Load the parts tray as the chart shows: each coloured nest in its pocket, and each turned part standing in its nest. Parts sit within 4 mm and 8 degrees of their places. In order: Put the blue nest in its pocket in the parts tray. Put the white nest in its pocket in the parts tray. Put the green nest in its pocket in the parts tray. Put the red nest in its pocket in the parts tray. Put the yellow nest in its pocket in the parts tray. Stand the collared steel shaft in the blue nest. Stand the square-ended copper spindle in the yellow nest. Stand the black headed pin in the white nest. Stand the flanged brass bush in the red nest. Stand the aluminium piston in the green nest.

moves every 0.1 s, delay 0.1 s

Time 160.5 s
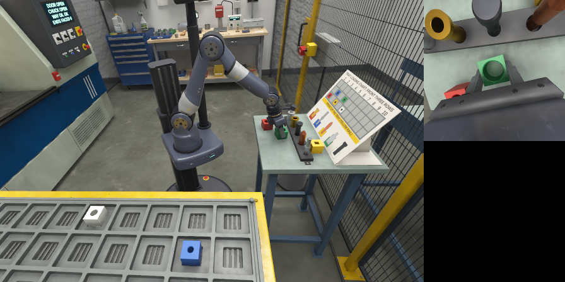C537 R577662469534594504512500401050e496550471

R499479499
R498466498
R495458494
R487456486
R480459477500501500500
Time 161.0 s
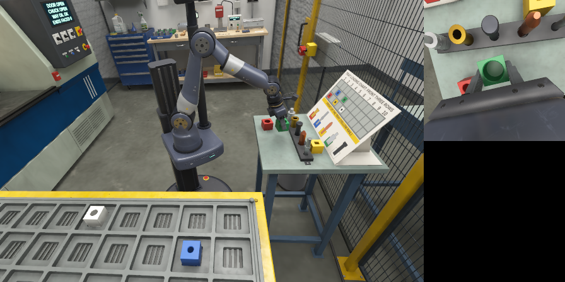C537 R576646467534594504511500401050e488547471

R475469470500506500500
R472480467500512500500
R469488463500516500500
R465492459500516501500
R463496457500515501500
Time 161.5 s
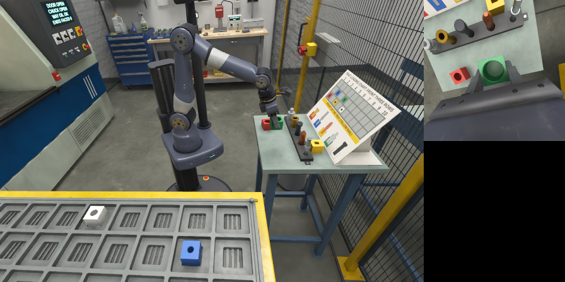C537 R561633449534594498493501400050e471542469

R463499457500514500500
R463500457500513500500
R462499457499513500500
R462499458499512500500
R461500459500512500500
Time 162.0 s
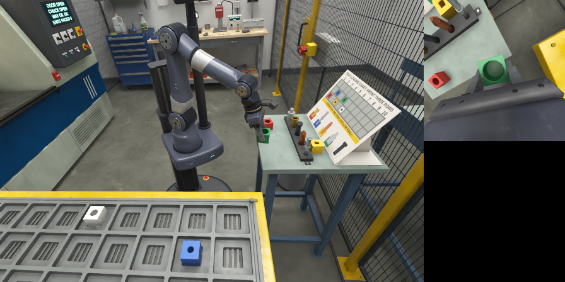C537 R540633423533594489466501406050e459540470

R460500460500512501500
R459500460499512501500
R458500460499511500500
R458500461500511500500
R458501463500513501500
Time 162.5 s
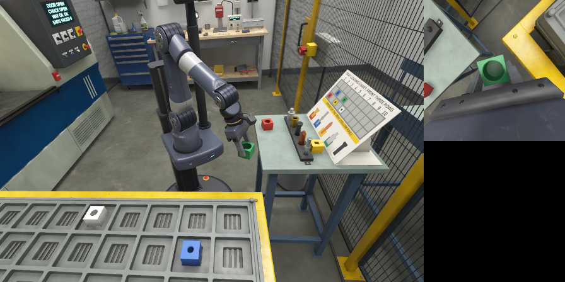C537 R519633401530594483447501415050e456540470

R456501462500514501500
R456500463500515500500
R456500464500515500500
R455500465499514501500
R455501465499514501500
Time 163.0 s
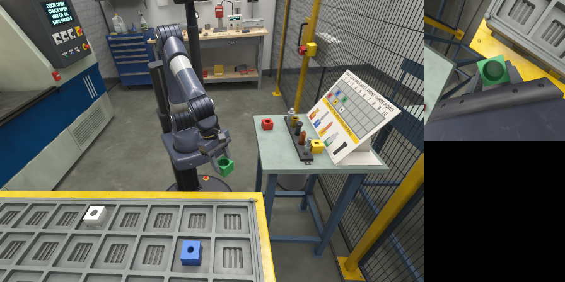C537 R495633381524594476427502432050e456540465

R454501466500514501500
R454500467500513500500
R454500467500513500500
R453501467500513501500
R454501468500513501500
